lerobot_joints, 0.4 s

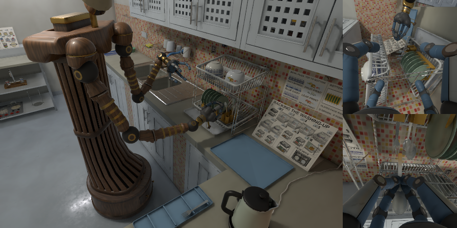R joints 11 26 -47 74 -42 21 11, 831 178 209, 61 76 21, -70 39 60, 4, tips 0 -8 178, 8 2 179, 1 15 179, -13 -2 178. L joints 62 5 -3 135 81 -106 10, 498 411 322, 77 -55 -32, -61 -52 -59, 130, tips 0 75 179, 74 0 179, 0 -75 179, -74 0 179. Torso joints 406. Base. Camera 799 -1179 980, -20 82 -54, 97 24 0
{"right_j1.pos": 11.3, "right_j2.pos": 26.0, "right_j3.pos": -46.8, "right_j4.pos": 74.1, "right_j5.pos": -41.5, "right_j6.pos": 20.7, "right_j7.pos": 10.7, "right_grip.pos": 2, "right_thumb_x.pos": 0.0, "right_thumb_y.pos": -8.4, "right_thumb_z.pos": 178.2, "right_index_x.pos": 8.5, "right_index_y.pos": 2.3, "right_index_z.pos": 179.3, "right_middle_x.pos": 1.3, "right_middle_y.pos": 14.7, "right_middle_z.pos": 178.6, "right_ring_x.pos": -13.1, "right_ring_y.pos": -2.3, "right_ring_z.pos": 177.7, "left_j1.pos": 61.6, "left_j2.pos": 5.4, "left_j3.pos": -2.9, "left_j4.pos": 135.1, "left_j5.pos": 81.2, "left_j6.pos": -106.3, "left_j7.pos": 9.8, "left_grip.pos": 66, "left_thumb_x.pos": 0.0, "left_thumb_y.pos": 74.5, "left_thumb_z.pos": 178.8, "left_index_x.pos": 74.2, "left_index_y.pos": 0.1, "left_index_z.pos": 179.0, "left_middle_x.pos": 0.3, "left_middle_y.pos": -74.6, "left_middle_z.pos": 178.9, "left_ring_x.pos": -74.2, "left_ring_y.pos": 0.0, "left_ring_z.pos": 178.9, "t1.pos": 406.0, "forward.pos": 0.0, "left.pos": 0.0, "turn_left.pos": 0.0}

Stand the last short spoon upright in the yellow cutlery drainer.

{"right_j1.pos": 10.2, "right_j2.pos": 23.6, "right_j3.pos": -47.3, "right_j4.pos": 76.7, "right_j5.pos": -42.1, "right_j6.pos": 19.0, "right_j7.pos": 9.4, "right_grip.pos": 0, "right_thumb_x.pos": 0.0, "right_thumb_y.pos": 5.2, "right_thumb_z.pos": 169.5, "right_index_x.pos": -13.6, "right_index_y.pos": -0.1, "right_index_z.pos": 165.1, "right_middle_x.pos": 0.2, "right_middle_y.pos": -5.9, "right_middle_z.pos": 166.4, "right_ring_x.pos": 5.1, "right_ring_y.pos": -0.1, "right_ring_z.pos": 166.9, "left_j1.pos": 61.6, "left_j2.pos": 5.3, "left_j3.pos": -2.9, "left_j4.pos": 135.1, "left_j5.pos": 81.1, "left_j6.pos": -106.2, "left_j7.pos": 9.8, "left_grip.pos": 67, "left_thumb_x.pos": 0.0, "left_thumb_y.pos": 74.8, "left_thumb_z.pos": 178.8, "left_index_x.pos": 74.9, "left_index_y.pos": 0.1, "left_index_z.pos": 179.0, "left_middle_x.pos": 0.3, "left_middle_y.pos": -75.0, "left_middle_z.pos": 178.9, "left_ring_x.pos": -74.9, "left_ring_y.pos": 0.0, "left_ring_z.pos": 178.9, "t1.pos": 406.0, "forward.pos": 0.0, "left.pos": -0.1, "turn_left.pos": 0.0}
